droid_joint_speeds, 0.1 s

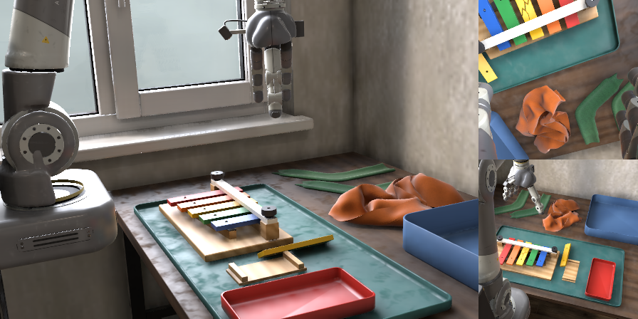R joints 0 5 6 104 -25 84 -85, 517 46 1003, 0 0 -100, 38 92 0, 152, tips 0 -92 176, 30 90 178, 0 90 178, -30 90 178. Torso joints 605. Camera 22 -1067 1197, 34 91 -25, 93 -36 -5

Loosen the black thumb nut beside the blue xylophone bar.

[0.04, -0.09, -0.07, 0.12, 0.04, -0.04, 0.54, 0.00, 0.000, 0.000, 0.000, 0.000, 0.000, 0.000, 0.000, 0.000, 0.000, 0.000, 0.000, 0.000, 0.000]
